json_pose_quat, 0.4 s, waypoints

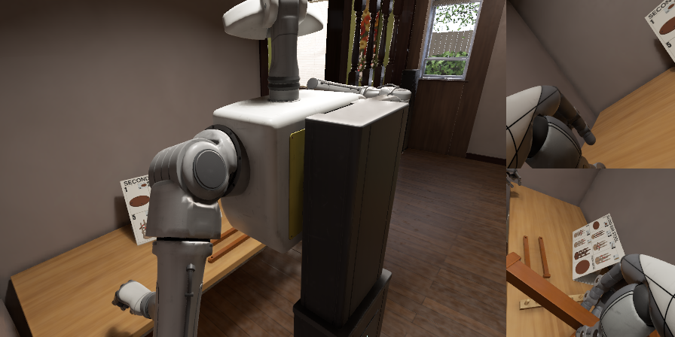R 442 -604 1004, 0 0 -100, 67 75 0, 14, tips 16 35 134, 26 65 135, 7 65 135, -11 64 132. L 424 285 702, 56 15 -82, -79 -21 -58, 13, tips 15 -30 134, 17 -72 135, 7 -47 80, -11 -43 71. Base. Camera -326 483 1411, 65 -66 -39, -73 -69 -4
{"right": {"position": [0.442, -0.604, 1.004], "rotation": [0.002, -0.357, -0.934, 0.001], "gripper": 0.014, "thumb": [0.016, 0.035, 0.134], "index": [0.026, 0.065, 0.135], "middle": [0.007, 0.065, 0.135], "ring": [-0.011, 0.064, 0.132]}, "left": {"position": [0.424, 0.285, 0.702], "rotation": [0.240, -0.755, 0.582, -0.184], "gripper": 0.013, "thumb": [0.015, -0.030, 0.134], "index": [0.017, -0.072, 0.135], "middle": [0.007, -0.047, 0.080], "ring": [-0.011, -0.043, 0.071]}, "base": [0.000, 0.000, 0.000]}

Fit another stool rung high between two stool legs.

{"right": {"position": [0.447, -0.609, 1.004], "rotation": [-0.001, -0.358, -0.934, 0.004], "gripper": 0.000, "thumb": [0.020, 0.064, 0.122], "index": [0.023, 0.049, 0.129], "middle": [0.006, 0.058, 0.132], "ring": [-0.011, 0.058, 0.130]}, "left": {"position": [0.424, 0.285, 0.703], "rotation": [0.239, -0.755, 0.582, -0.184], "thumb": [0.015, -0.029, 0.134], "index": [0.017, -0.071, 0.135], "ring": [-0.011, -0.044, 0.070]}}
